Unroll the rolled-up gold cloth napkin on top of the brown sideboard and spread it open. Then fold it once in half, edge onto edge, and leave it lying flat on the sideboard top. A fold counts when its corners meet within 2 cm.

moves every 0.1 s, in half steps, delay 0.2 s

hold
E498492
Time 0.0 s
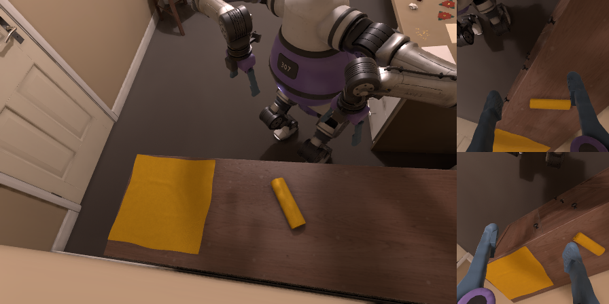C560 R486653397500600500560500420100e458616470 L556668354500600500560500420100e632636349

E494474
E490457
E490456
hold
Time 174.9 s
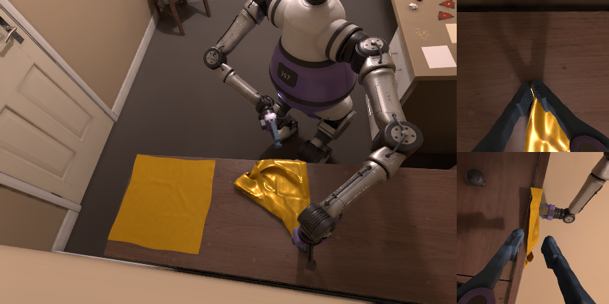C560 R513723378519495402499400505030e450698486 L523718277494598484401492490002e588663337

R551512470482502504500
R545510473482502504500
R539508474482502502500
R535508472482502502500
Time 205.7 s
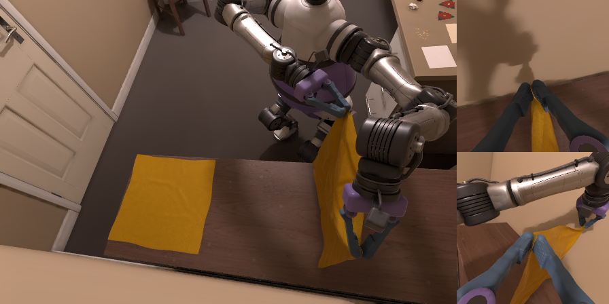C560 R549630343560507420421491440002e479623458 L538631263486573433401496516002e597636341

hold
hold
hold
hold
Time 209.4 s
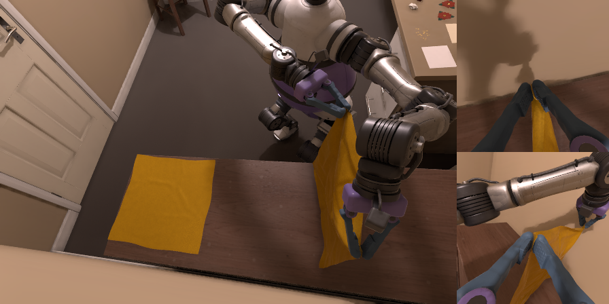C560 R549630343560507420421491440001e479623458 L538631263486573433401496516002e597636341

hold
hold
hold
hold
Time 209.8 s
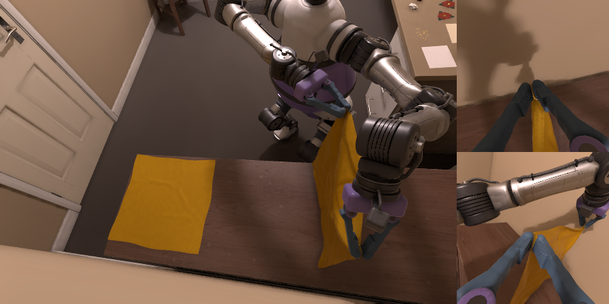C560 R549630343560507420421491440002e479623458 L538630263486573433401496516002e597636341

hold
hold
hold
hold
hold
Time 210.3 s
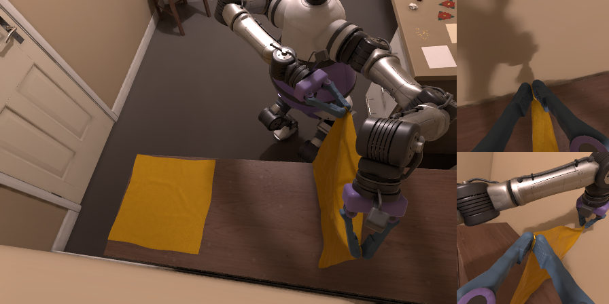C560 R549630343560507420421491440001e479623458 L538630263486573433401496516002e597636341

hold
hold
hold
hold
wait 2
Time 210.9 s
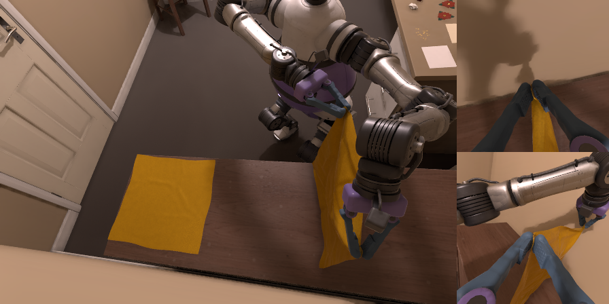C560 R549630343560507420421491440001e479623458 L538631263486573433401496516002e597636341

hold
hold
hold
hold
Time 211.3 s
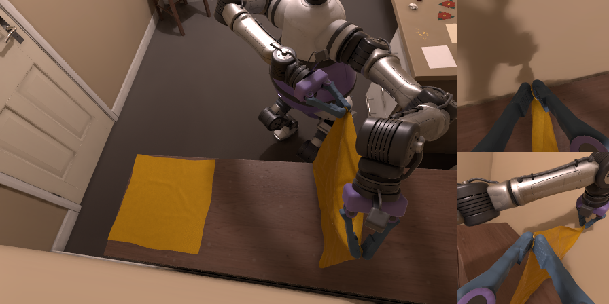C560 R549630343560507420421491440001e479623458 L538631263486573433401496516002e597636341

hold
hold
hold
hold
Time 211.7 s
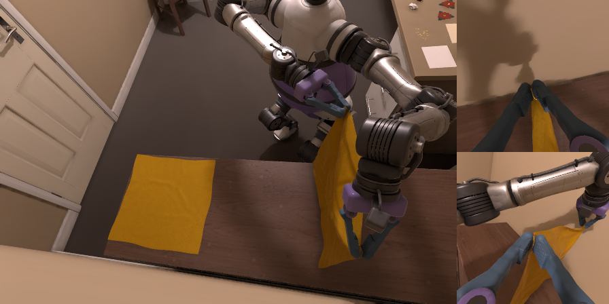C560 R549630343560507420421491440001e479623458 L538631263486573433401496516002e597636341

R494512501502502500500 L494512501500502502500
R486524503506506499500 L486524503500502504500
R468530503510510497500 L468530505501502506500
R451530507513514495500 L451530507501504508500
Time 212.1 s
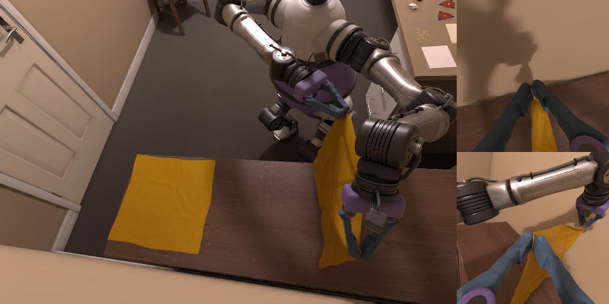C560 R548631343559508420420492440001e479624458 L537632263485573433402495517002e597637341

R435540511517518492500 L431540510501504510500
R425550512519520492500 L421550513501504512500
R421560511521520492500 L421556513501506512500
R425564510521520492500 L425560510499506512500e485518496
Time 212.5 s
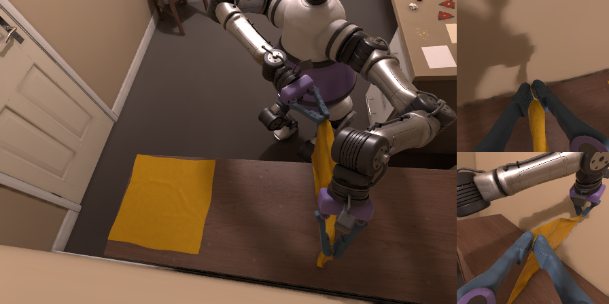C560 R534641345548516414413504452002e471622463 L522642266478572435403487519002e594641339

R429566512519520494500 L427564510499504512500
R431568512517522494500 L429568512499504512500
R433572509517522492500e473518511 L433570509501506512500
R433574509519520492500e475520509 L433572509501506512500
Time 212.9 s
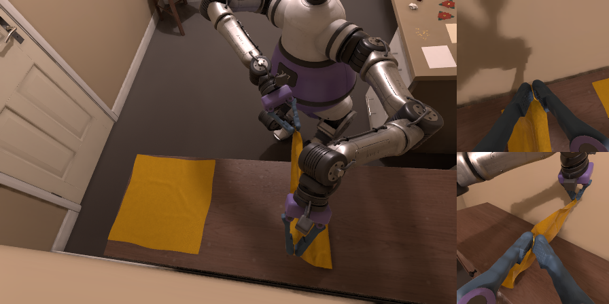C560 R518656348535526410407515468002e464623468 L506657268469570435405479522002e589646338

R433572511519520492500e479518508 L433572509499504510500
R433570511517522492500e481518508 L433570509499504510500
R433574511515522490500e481522506 L431570510501504510500
R429574510515520488500e481524506 L429574510501504510500
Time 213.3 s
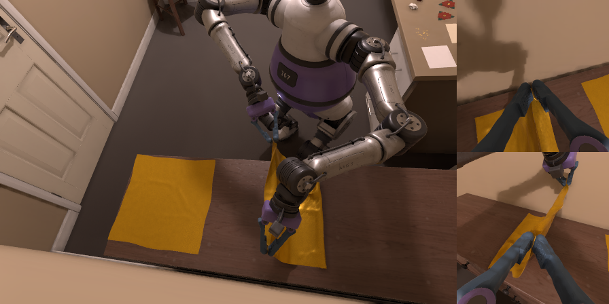C560 R504670349525536410404524483002e460627469 L492671270462567437407472525002e585651338

R427576510517520488500e481528506 L427576512499504510500
R425578512517522490500e483528506 L427576510499504512500
R429576512515522490500e484530504 L429574510499504512500
R431572512513520489500e488526501 L431570510499504510500
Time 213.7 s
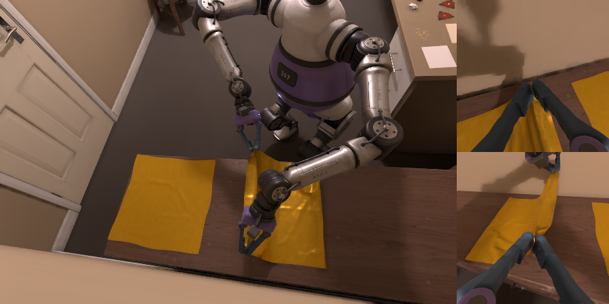C560 R488687352514545412406533502002e455633471 L476687272455565438411465528002e575658339

R435566511513520489500 L437564509499504510500
R441560510513520489500 L441560508499504508500
R449554508511518491500 L446554506499504508500
R452550507511518491500 L452548505499502508500
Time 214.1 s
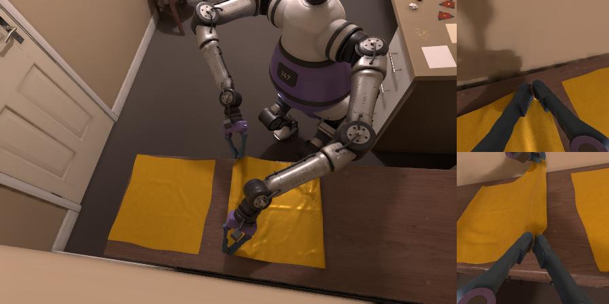C560 R472704354503554416411541522002e452640471 L459705274448561440415457530002e559667344

R460542506509516491500 L460540504499502506500
R466532506507514493500 L464534504498502504500
R474524505508512495500 L472526503498500504500
R482518504506508495500 L480516502496500504500
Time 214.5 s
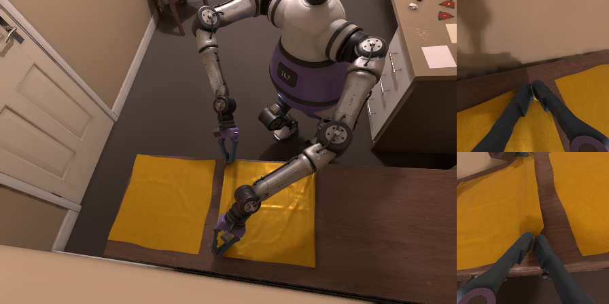C560 R462714356497559420418545536002e453642469 L450714275444558441418454532002e548673350

R490508501502504498500
L498502500
L500500500
hold
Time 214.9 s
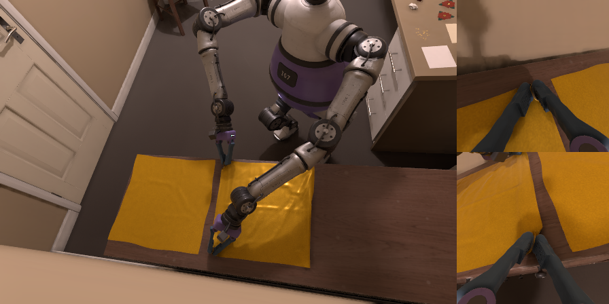C560 R460716356496561421420545540001e454642468 L447716275443556440418453533002e545674353

hold
hold
hold
hold
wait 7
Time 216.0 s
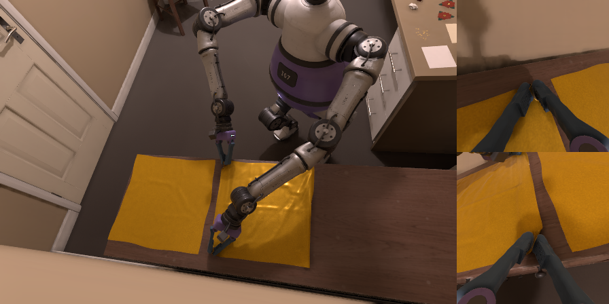C560 R460716356496561421420545540002e454642468 L447716276443556440418453533002e545674353

hold
hold
hold
hold
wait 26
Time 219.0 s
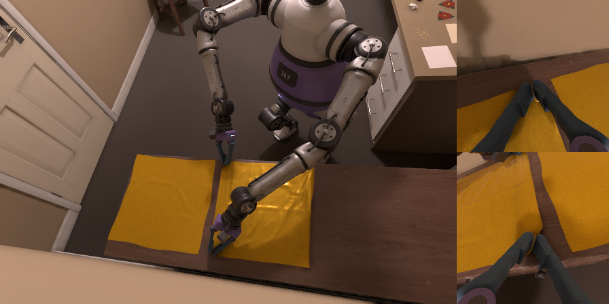C560 R460716356496561421420545540001e454642468 L447716276443556440418453533002e545674353

hold
hold
hold
hold
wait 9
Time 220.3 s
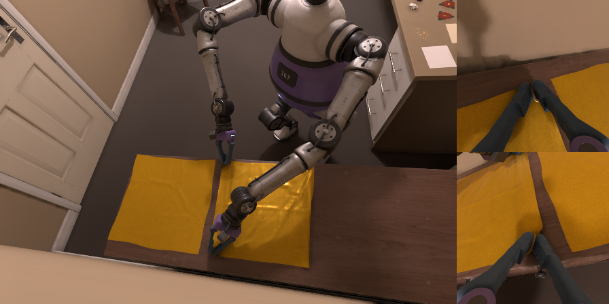C560 R460716356496561421420545540001e454642468 L447716276443556440418453533002e545674353

hold
hold
hold
hold
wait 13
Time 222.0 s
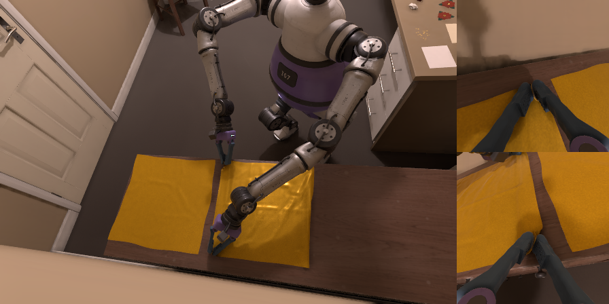C560 R460716356496561421420545540001e454642468 L447716276443556440418453533002e545674353

hold
hold
hold
hold
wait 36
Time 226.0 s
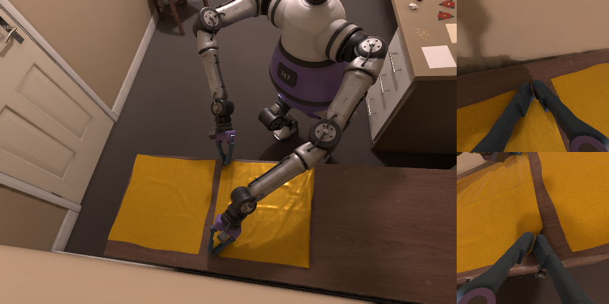C560 R460716356496561421420545540001e454642468 L447716276443556440418453533002e545674353

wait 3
R498498502500500502511 L498498500498500498511
R498496504500498504519 L496496500498502496519
R498494504502496504500e504488500 L494494501498504496500
R499494506507494505514e515472494 L496492500495504494519
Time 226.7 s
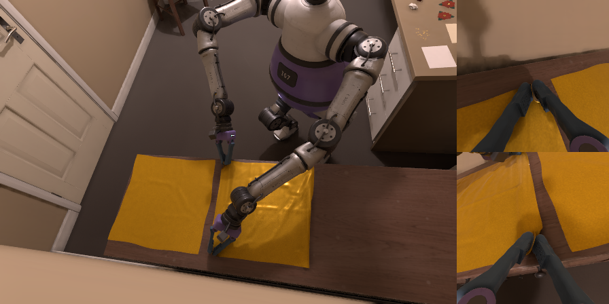C560 R460716356495561421420544539004e454642469 L447716276443556439418454534002e544674353

R499490512511492511500e531452487 L496490502491506491500
R498484516516490516504e537446486 L498486502487508487504
R495482511518488518500e516472498 L500484504486510483500
R498484504522486518500e492506505 L501484506486510481500
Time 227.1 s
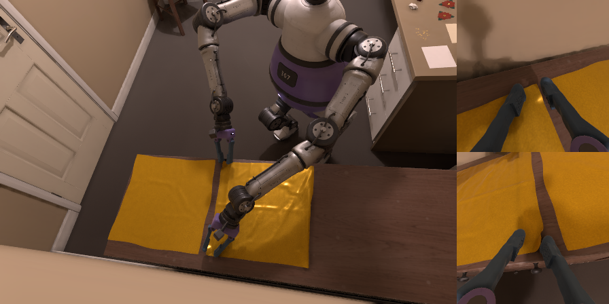C560 R459715358496565424416539538026e457636468 L446715276444556439417459538026e543673354

R500488502526482517500e484524504 L503488506486508479500
R500492502528480515500 L503490506486508479500
R500496500528480515500 L503492506486508479500
R500500498528480515503 L503496506488508479503
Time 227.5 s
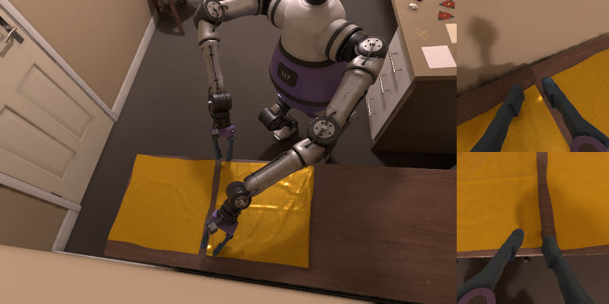C560 R459711359493576435408520533030e457635468 L446711277447557437416476548030e544671353

R501502494526480513500e517534472 L502498504490510481500
R497502490525480511500 L502498504490510483500
R497502492519486506500 L500500502493506487500
hold
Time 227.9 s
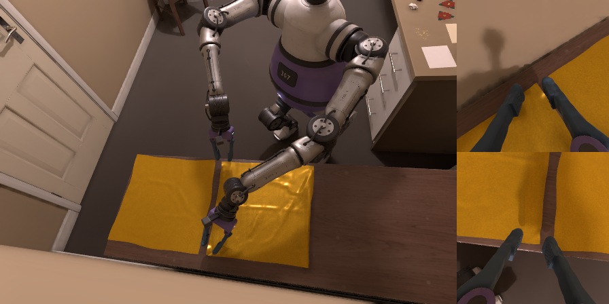C560 R459711359494588453402503519033e461644461 L447710278452558434418496556033e543669353

R500500500 L500498502
hold
hold
R500500500
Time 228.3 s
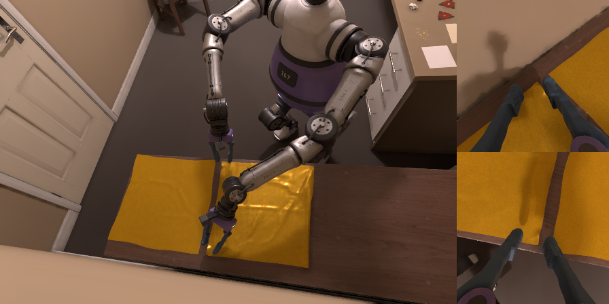C560 R458711358494591458401500515033e462645460 L447710278454559434418500558033e542669353

hold
hold
R496508498500498500493 L492508499492504505494
R489518495e498524496 L486516498487510509500
R489524493e498532496 L484520498487512511500
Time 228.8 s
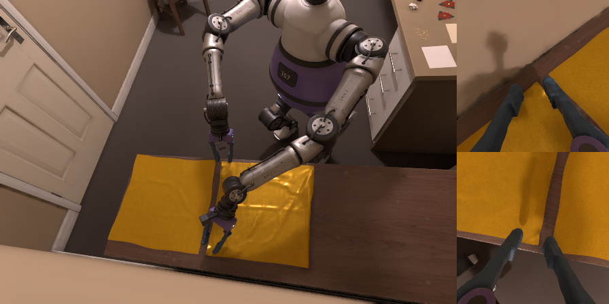C560 R458711358494591458401500515033e462645460 L447710278453558434419500558033e543669353

R489522495e498528498 L486518500487510511500
R494520497 L490518501491506507500
R498520498 L498520500
R500518500 L500518500
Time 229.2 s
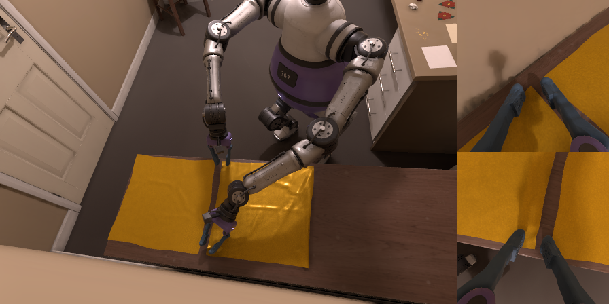C560 R456716357494591458401500514026e462652459 L443715278443547432423500564027e544674353

R500514500500502500494 L500514500500500500494
R502508500 L502508500
R506504499500500502487 L504504496500500500490
R508506497 L505504493
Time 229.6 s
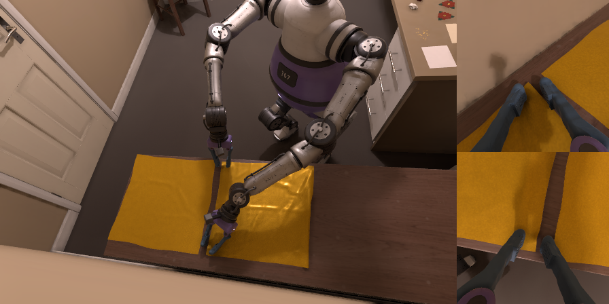C560 R456719357494591458401501515026e462653458 L443717278443546432424500564021e543675354

R506504497500500500493 L504502496500500500493
R508506497 L505504493500500500493
R508504497500500500495 L505502491500500500495
R510504497 L505502491
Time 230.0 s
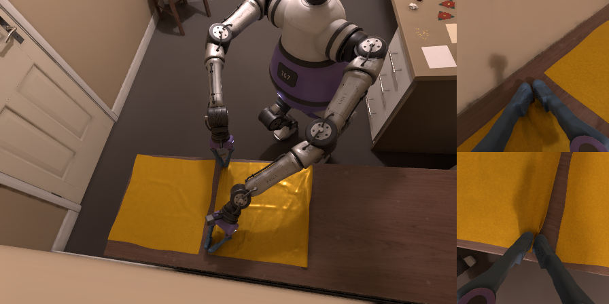C560 R458719356494590458401500515002e463653458 L444718277443546432424500564003e544675354

R508504497 L503504494
R506504499 L504502496
R504502500 L502500496
R502498500 L502496496
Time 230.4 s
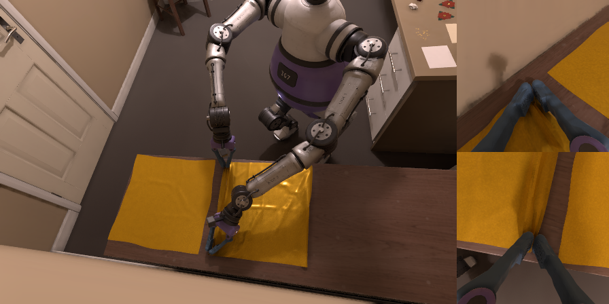C560 R459719356494590458401500515001e463653458 L445718276443546432424500565001e544675354

R502494500 L502492500
R504488500 L504486500
R506484499 L504484500
L502490500
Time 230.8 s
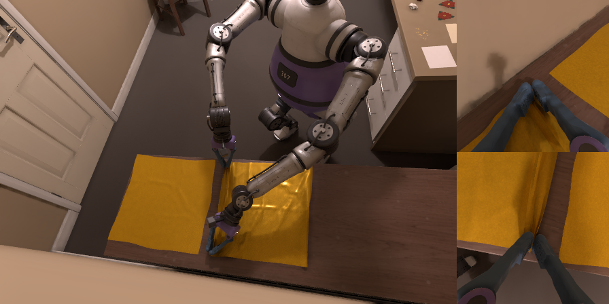C560 R459719356494591458401500515001e463653458 L446717276443546432423500564001e545675353

hold
R500500500
hold
hold
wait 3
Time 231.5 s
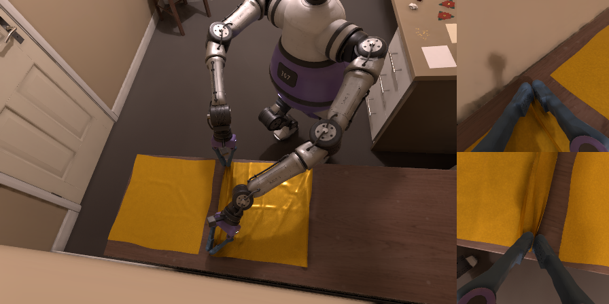C560 R460717356494591458401500515001e463652458 L446715276443546432423500564001e546674352

hold
hold
hold
hold
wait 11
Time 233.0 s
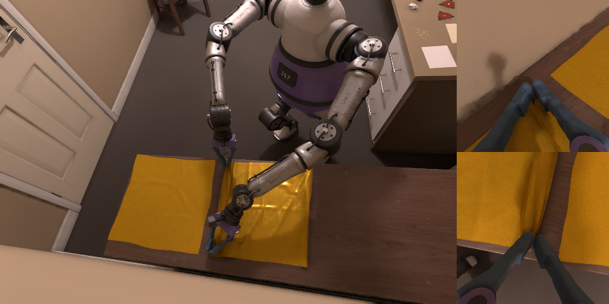C560 R460717356494591458401500515001e463652458 L446715276443546432423500564001e546674352

hold
hold
hold
hold
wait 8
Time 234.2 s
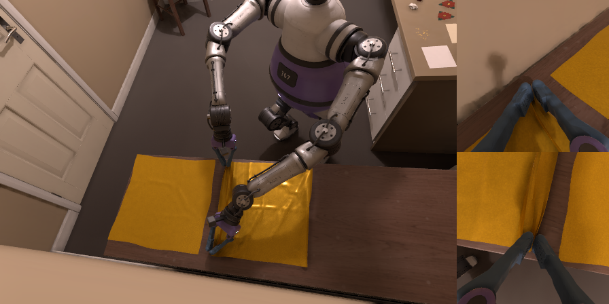C560 R460717356494591458401500515001e463652458 L446715276443546432423500564001e546674352

hold
hold
hold
hold
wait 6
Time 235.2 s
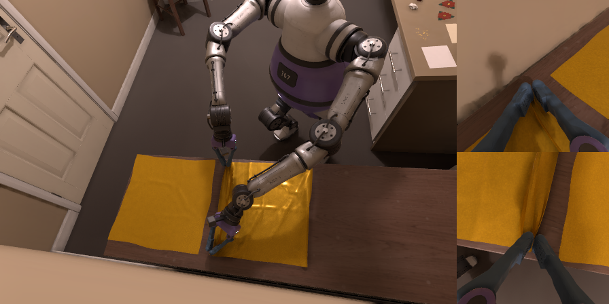C560 R460717356494591458401500515001e463652458 L446715276443546432423500564001e546674352

hold
hold
hold
hold
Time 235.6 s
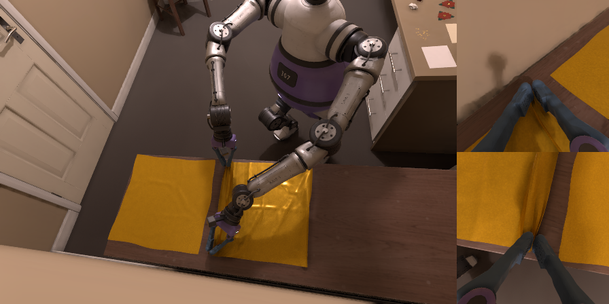C560 R460717356494591458401500515001e463652458 L446715276443546432423500564001e546674352

hold
hold
hold
hold
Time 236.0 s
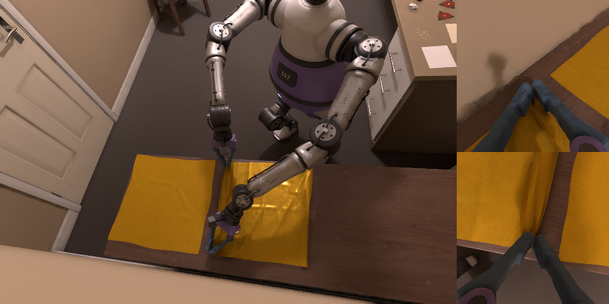C560 R460717356494591458401500515001e463652458 L446715276443546432423500564001e546674352

hold
hold
hold
hold
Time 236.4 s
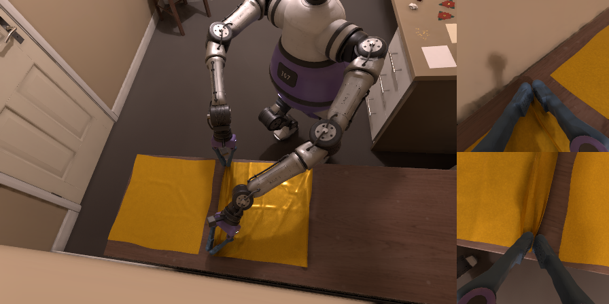C560 R460717356494591458401500515001e463652458 L446715276443546432423500564001e546674352

hold
hold
hold
hold
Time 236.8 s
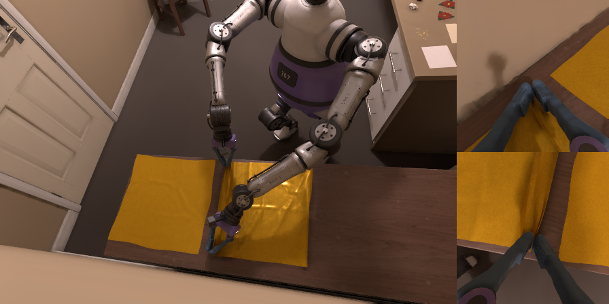C560 R460717356494591458401500515001e463652458 L446715276443546432423500564001e546674352

hold
hold
hold
hold
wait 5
